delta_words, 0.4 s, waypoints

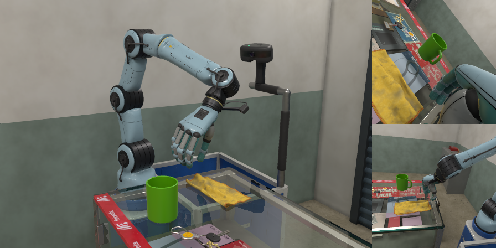R 27 397 1125, -17 98 7, -60 -5 -80, 48, tips 18 23 148, 25 89 149, 5 89 149, -15 89 145, -33 93 130. Camera 1370, 0 25 97, 100 0 0

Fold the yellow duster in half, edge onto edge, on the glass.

R right 4 down 36 away 4 tipaway 1 ccw 1 close 18t500508500i500489500m500491500r500489500l500489500
